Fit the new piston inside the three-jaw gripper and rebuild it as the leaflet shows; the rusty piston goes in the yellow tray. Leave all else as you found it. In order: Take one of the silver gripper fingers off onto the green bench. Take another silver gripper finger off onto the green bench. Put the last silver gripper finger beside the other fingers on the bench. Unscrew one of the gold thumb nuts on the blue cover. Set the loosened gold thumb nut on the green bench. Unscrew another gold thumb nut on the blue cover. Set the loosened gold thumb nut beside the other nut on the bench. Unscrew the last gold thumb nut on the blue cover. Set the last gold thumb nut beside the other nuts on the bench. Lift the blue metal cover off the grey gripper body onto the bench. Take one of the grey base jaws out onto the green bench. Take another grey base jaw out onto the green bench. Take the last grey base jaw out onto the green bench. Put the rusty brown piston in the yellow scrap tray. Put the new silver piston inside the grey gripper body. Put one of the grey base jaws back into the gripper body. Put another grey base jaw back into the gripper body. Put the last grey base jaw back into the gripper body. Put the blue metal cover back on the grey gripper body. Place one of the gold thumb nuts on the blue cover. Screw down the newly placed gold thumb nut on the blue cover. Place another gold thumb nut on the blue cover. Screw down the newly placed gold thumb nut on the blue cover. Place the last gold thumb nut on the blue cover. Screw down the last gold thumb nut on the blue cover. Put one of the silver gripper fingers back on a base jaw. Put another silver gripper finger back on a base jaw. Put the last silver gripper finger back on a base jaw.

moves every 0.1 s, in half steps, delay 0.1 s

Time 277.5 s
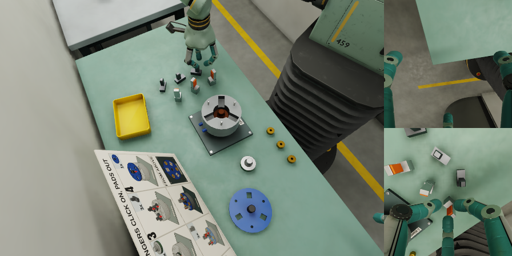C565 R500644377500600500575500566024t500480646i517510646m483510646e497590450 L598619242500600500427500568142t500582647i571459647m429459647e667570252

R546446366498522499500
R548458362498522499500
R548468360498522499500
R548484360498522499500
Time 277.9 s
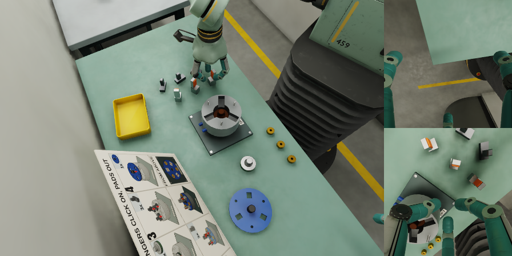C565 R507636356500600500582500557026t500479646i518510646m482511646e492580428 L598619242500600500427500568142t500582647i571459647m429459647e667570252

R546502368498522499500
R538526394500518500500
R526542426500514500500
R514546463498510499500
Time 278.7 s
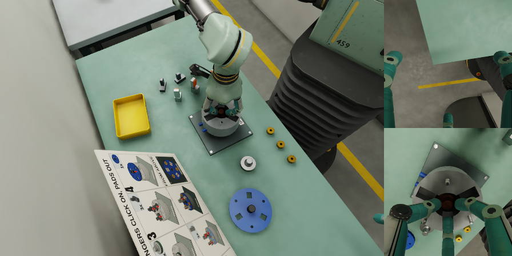C565 R515644333500600500589500545026t500479646i518510646m482511646e491582399 L599619242500600500427500568142t500582647i571459647m429459647e668570252

R501528503
R499518502
R501510503
hold
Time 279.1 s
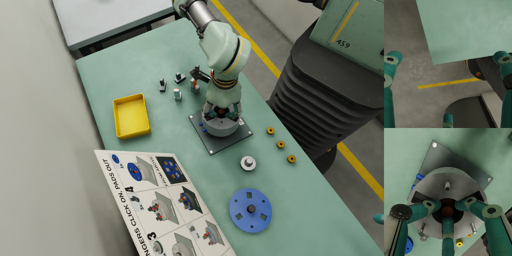C565 R515648333500600500590500545026t500479646i518510646m482511646e491585399 L599619241500600500427500568142t500582647i571459647m429459647e668570252

Rt500504500i497498500m503498500
Rt500505500
Ri496498500m504498500
Rt500505500i496498500m504498500
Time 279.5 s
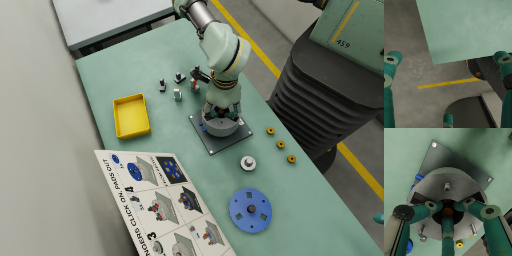C565 R515649333500600500590500545019t500483647i515509646m484509646e491586399 L599619242500600500427500568142t500582647i571459647m429459647e668570252

Rt500505500i496498500m504498500
Rt500499500i496498500m504498500
Rt500504498i496498498m504498498
Rt500511494i487493492m512493492
Rt500519490i480488486m520488486
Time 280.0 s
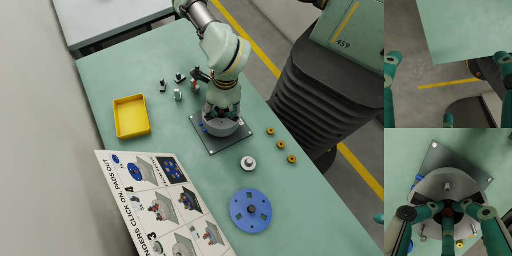C565 R515649333500600500590500545015t500484647i513508647m486508647e491585399 L599619242500600500427500568142t500582647i571459647m429459647e668570252

Rt500520489i478487484m522487484
Rm522487485
hold
hold
R501484503
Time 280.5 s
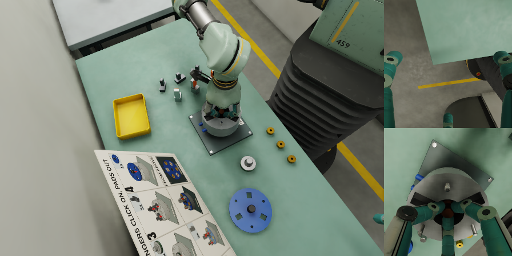C565 R515649333500600500589500545012t500486646i512507646m488507645e491586399 L599619242500600500427500568142t500582647i571459647m429459647e668570252

R501472503
R501460503
R501456503
R502452501
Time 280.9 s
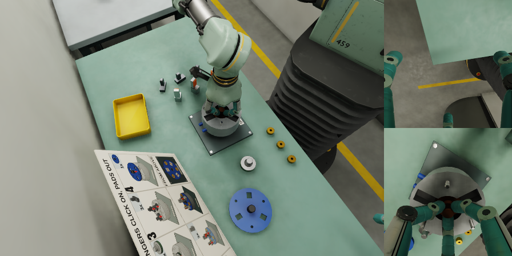C565 R515644333500600500589500545012t500486646i512507646m488507645e491583399 L599619242500600500427500568142t500582647i571459647m429459647e668570252

R502450501
R497442501e511460500
R486434503e511456504
R453436506
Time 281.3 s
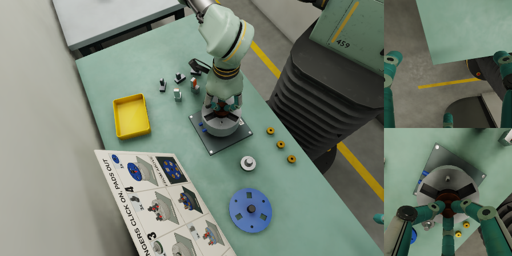C565 R514638333500600500589500545012t500486646i512507646m488508645e492580400 L599619242500600500427500568142t500582647i571459647m429459647e668570252

R414446508
R381468509
R362488510
R355508512
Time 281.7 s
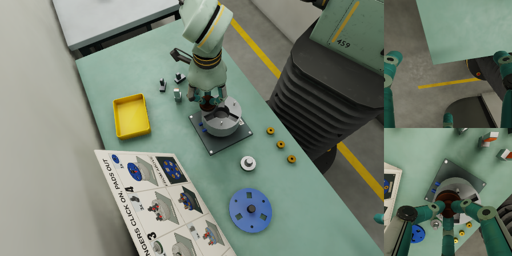C565 R502630333501600500590499545012t500486646i512507645m488508645e493574403 L599619242500600500427500568142t500582647i571459647m429459647e668570252

R352520513
R355530512
R355536512
R357542510
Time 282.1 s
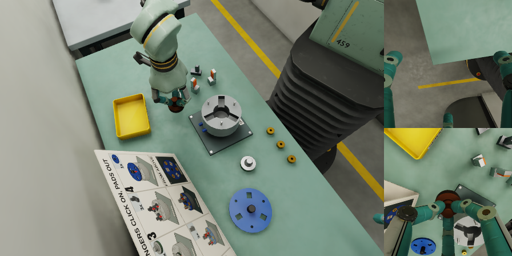C565 R476634335501600500589499545012t500486646i512507645m488508646e492577404 L598619242500600500427500568142t500582647i571459647m429459647e668570252

R359548511i479487486m521486485
R364556511
R374562510
R398566509
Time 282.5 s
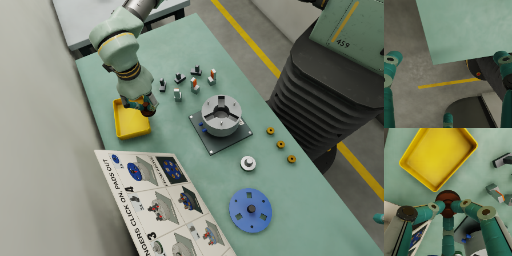C565 R456642336501600500590499545012t500486646i512507645m488508645e492581398 L598619242500600500427500568142t500582647i571459647m429459647e668570252

R430562506
R461544502
hold
hold
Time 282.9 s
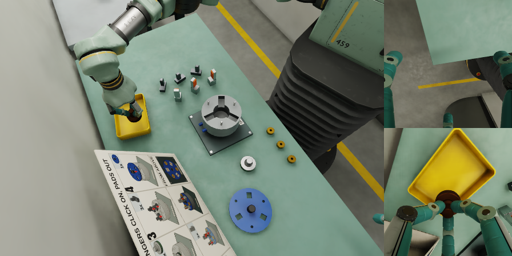C565 R444651337501600500589499545012t500486646i512507645m488508646e492589389 L598619242500600500427500568142t500582647i571459647m429459647e668570252

R501500503501500503500
hold
R504498501
R504500501m521485485
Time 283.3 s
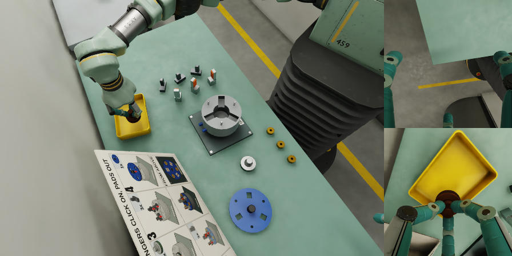C565 R444652337500600500589500545012t500486646i512507645m488508646e492589389 L599619242500600500427500568142t500582647i571459647m429459647e668570252

R504510501
R502526501
R501540503
R501550503
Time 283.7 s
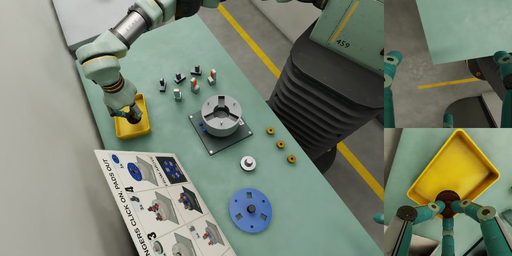C565 R444654336500600501589500545012t500486646i512507645m488507646e492590388 L599619242500600500427500568142t500582647i571459647m429459647e668570252

R504548501
R503542503
R504524501
R503512503
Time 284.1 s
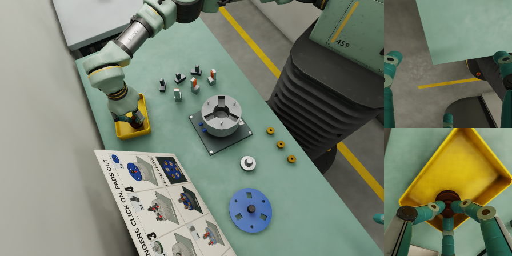C565 R444662336500600501589500545012t500486646i512506645m488507646e492595388 L598619242500600500427500568142t500582647i571459647m429459647e668570252

hold
hold
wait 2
Rm520484485
R506498502
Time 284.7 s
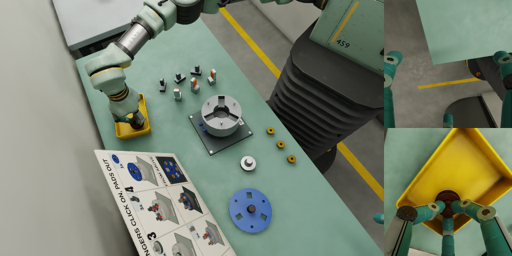C565 R443663336500600500589500545012t500486646i512507645m487507646e492596388 L599619242500600500427500568142t500582647i571459647m429459647e668570252

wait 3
Rt500514493i484491491m516488490
Rt500505498i494497497m506496497
Rt500499500i501500500m499500500
Rt500498500i502501500m498501500
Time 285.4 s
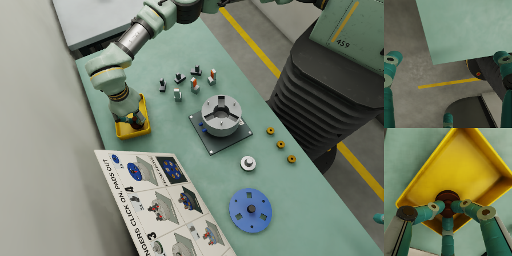C565 R444663336500600500590500545013t500485646i512507646m487507646e492596389 L599619242500600500427500568142t500582647i571459647m429459647e668570252

Rt500497500i503501500m497501500
Rt500496500i503502500m497502500
hold
Ri503502500
